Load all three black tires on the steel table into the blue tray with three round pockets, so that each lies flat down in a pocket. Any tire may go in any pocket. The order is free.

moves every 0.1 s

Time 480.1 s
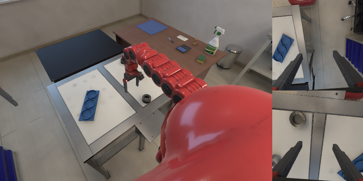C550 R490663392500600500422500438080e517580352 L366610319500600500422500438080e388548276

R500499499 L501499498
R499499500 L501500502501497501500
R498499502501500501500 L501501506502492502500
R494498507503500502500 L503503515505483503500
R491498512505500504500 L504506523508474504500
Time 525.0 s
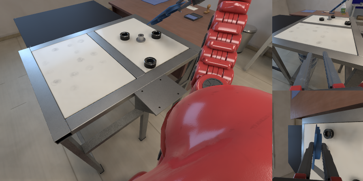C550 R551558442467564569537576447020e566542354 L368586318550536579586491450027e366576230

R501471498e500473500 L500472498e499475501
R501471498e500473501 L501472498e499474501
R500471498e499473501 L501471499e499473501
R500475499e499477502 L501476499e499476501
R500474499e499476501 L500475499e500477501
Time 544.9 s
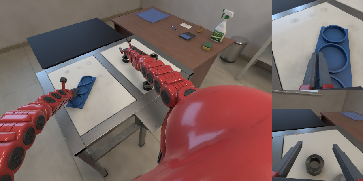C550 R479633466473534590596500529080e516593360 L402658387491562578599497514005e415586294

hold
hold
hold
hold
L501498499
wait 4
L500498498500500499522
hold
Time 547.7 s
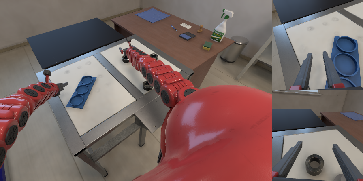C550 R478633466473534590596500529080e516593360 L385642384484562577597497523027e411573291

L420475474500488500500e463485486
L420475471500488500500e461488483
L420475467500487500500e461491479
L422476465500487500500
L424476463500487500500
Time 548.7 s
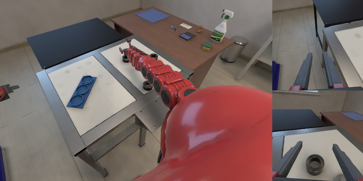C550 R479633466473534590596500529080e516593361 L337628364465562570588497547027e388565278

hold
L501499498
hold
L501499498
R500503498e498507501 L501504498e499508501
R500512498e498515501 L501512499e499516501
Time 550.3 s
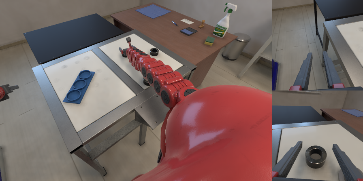C550 R479633466473534590596500529080e516593360 L337628363465562570588497548027e387564278

hold
R499502501
R498507504
R496515506
R495520506
R497521504
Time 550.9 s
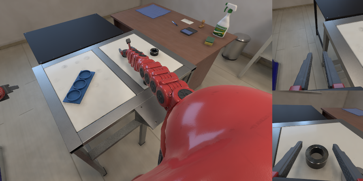C550 R478636468472535590596500529080e513596362 L336628363465562570588497548027e387564278

R500518501
R501513499
R501509498
hold
hold
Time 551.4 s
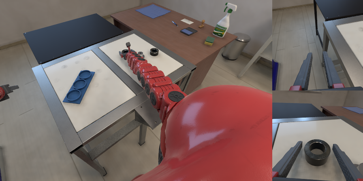C550 R477643469472534590596500529080e511602362 L336628363465562570588497548027e387564278

R501499498
hold
hold
R500498497
R500498497500500500460
R500498497500500500460
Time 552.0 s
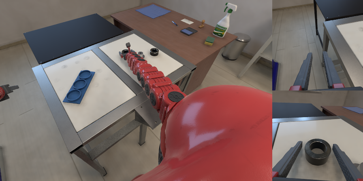C550 R477643469473534590596500529076e511602362 L337628363465562570588497548027e387564278

R501498498500500500460
R501498498500500500460
R501497498500500500490
R501494498500500500490
R500488498500499500490
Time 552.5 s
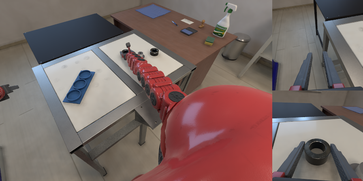C550 R477643469473535590596500529066e511602362 L337628363465562570588497548027e388564278

R497475497
R490463494501496500500
R474458486501491500500
R456460478501485500500
R439469468501479500500
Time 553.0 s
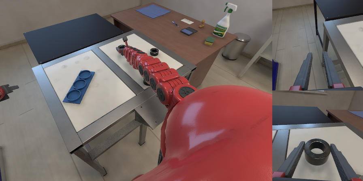C550 R471632466466534588593500536066e513591362 L336628363465562570588497548027e387564278

R428479459500474500500
R424484452500472501500
R425489446500471501500
R428493441500471500500
R430495437501471500500
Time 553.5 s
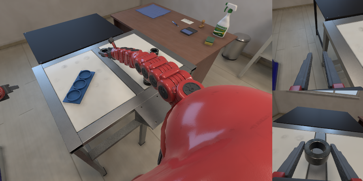C550 R440627446435535567572500570066e509584360 L337628363465562570588497548027e388564278

R435497433501471500500 L500498498
R439500428500471501500
R445503425500470501500
R452506427500472501500
R462507437500476501500
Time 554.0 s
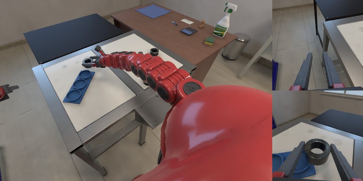C550 R417629418414535537540500592066e505583357 L336628363465562570588497548027e388564278

R473506452500482501500
R485503471
hold
hold
R500497497501499500500
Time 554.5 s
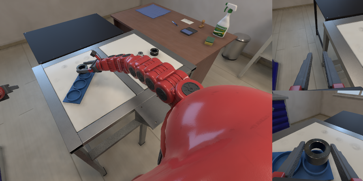C550 R412631409410534526528501596066e503585356 L337628363465562570588497548027e388564278

hold
hold
R501502498
R501508498
R502515498
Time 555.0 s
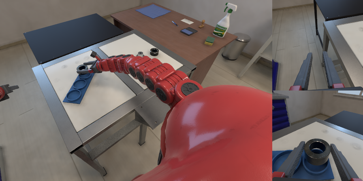C550 R412633409410535526528500596066e503586356 L336628363465562570588497548027e388564278

R501519498
R501519498
R501517498
R501512498
R501507498
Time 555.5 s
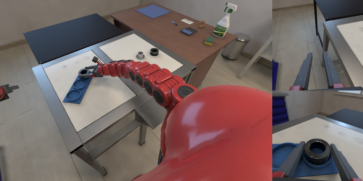C550 R412641408410535526528500596066e503593356 L337628363465562570588497548027e388564278

R501502499
hold
R501498499
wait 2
R501498499500500500514
hold
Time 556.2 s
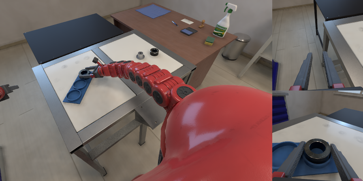C550 R412642408410535526528500596070e502594356 L336628363465562570588497548027e388564278

hold
hold
R500496499
R500492499
R502482501500501500500
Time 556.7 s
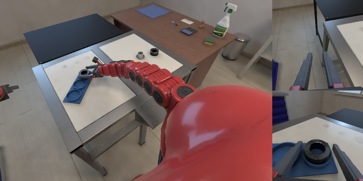C550 R412641408410535526528500596080e502593357 L336628364465562570588497548027e388564278

R505470504500502500500
R515464515500505500500
R529466529500510500500
R545474545500515500500
R557482556500518500500
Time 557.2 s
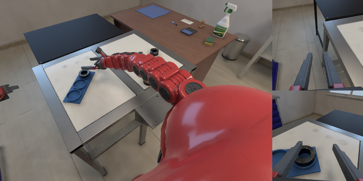C550 R421629419413535536539500592080e507584357 L336628364465562570588497548027e387565278

R566489560500520501500
R570492560500521500500
R574494557500522500500
R575495552500522500500
R579497550501522500500
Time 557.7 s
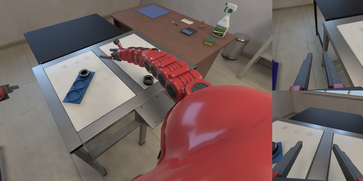C550 R446627440425535557561501580080e518582360 L336628364465562570588497548027e387564278

R581498547501522500500
R583500543501521500500
R584501539500521500500
R586502535500521500500
R588502532500521500500
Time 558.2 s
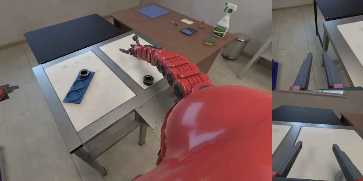C550 R482628459447534577583500556080e531584362 L336628364465562570588497548027e387565278

R589503528500521500500
R589505524501521500500
R590506521501521500500
R590508517500520499500
R580509512500518500500
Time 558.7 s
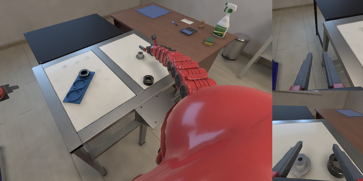C550 R518630469470534589595500532080e543587362 L336628364465562570588497548027e387565278

R564509507500514500500
R542507503500510500500
R523503501
hold
hold
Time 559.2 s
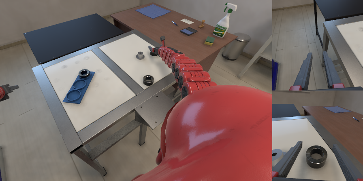C550 R532633471480535592598500521080e549590361 L336628364465562570588497548027e387565278

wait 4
R499497498
hold
hold
hold
R500498498
hold
hold
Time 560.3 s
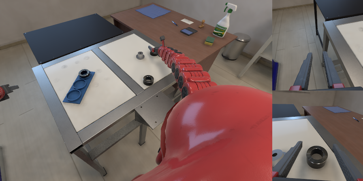C550 R532633471480535592598500521080e548590361 L336628364465562570588497548027e387565278

R500502501
R499507503
R498514506
R498519507
R499521505
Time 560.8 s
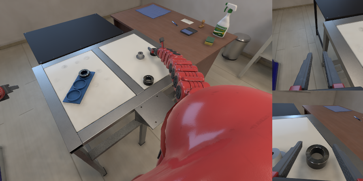C550 R531637473480535592598501522080e546593363 L336628364465562570588497548027e387565278

R500520501
R500515498
R500509497
hold
R500501497 L500499498
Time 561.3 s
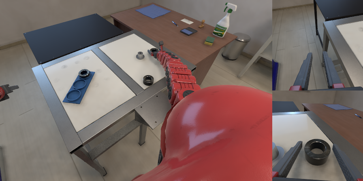C550 R531643473480535592598500522080e543599364 L336628363465562570588497548027e387564278

hold
hold
R500498498
hold
hold
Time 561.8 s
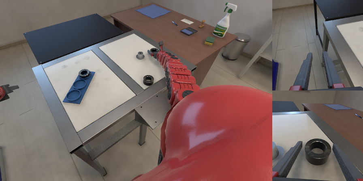C550 R531643473480535592598500521080e543600364 L336628364465562570588497548027e387565278

L500498498
hold
L500498498
hold
R500497497
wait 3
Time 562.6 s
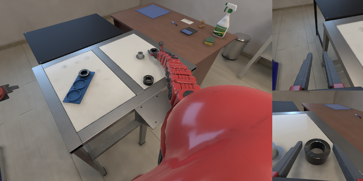C550 R532643473480535592598500521080e544600364 L336628364465562570588497548027e387564278

hold
R499498497500500500460
R499498497500500500460
R500498497500500500460
R500498498501500500460
R500498498501500500460
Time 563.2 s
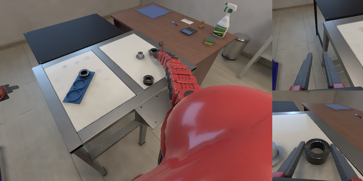C550 R531643473480535592598500521066e544600364 L336628364465562570588497548027e387564278

R500498498500500500490
R500498498500500500490
R500496498500500500490
R500493498
R500487498
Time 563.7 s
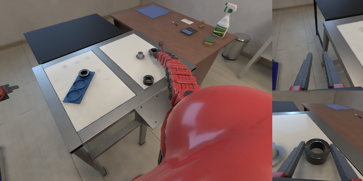C550 R531643473480535592598500521066e544600364 L336628364465562570588497548027e387564278

R500481497
R500478497
R500481497
R500486497
hold
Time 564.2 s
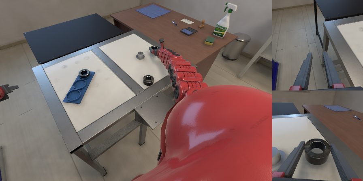C550 R531638473480535592598500521066e546594364 L336628363465562570588497548027e387564278

R500494498
hold
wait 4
R499496498
hold
hold
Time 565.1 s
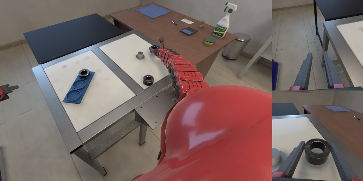C550 R531637473480535592598500521066e546594363 L336628363465562570588497548027e387564278

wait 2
R500495498 L501497498
R500491498e497493502 L501493498e500497502
R500484498e497486502 L500487498e500490501
R500476498e498479502 L500479498e499483502
R500469497e499473501 L500472498e500476502
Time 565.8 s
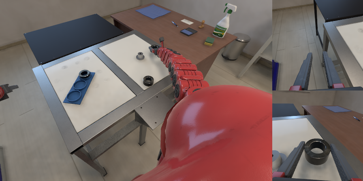C550 R531637473480535592598500521066e546592364 L336627363465562570588497548027e387564277

R499468497e499473500 L501470498e500475502
R500469497e499474500 L500471498e500475502
R500472497e498477501 L500474498e499478502
R499471498e498475501 L500473498e499476502
R499471498e498476501 L500473498e500476501
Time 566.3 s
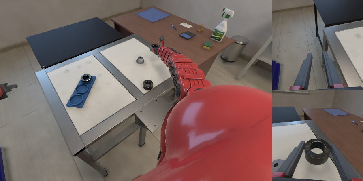C550 R531635473480535592598500521066e546590364 L336626363465562570588497548027e387562278

R499472498e497477501 L500474497e500477502
R500473497e498478501 L500475497e499478502
R500474497e498478501 L500475498e499478502
R500473497e498477500 L501475498e500478502
R500472497e498477501 L501474498e500477502
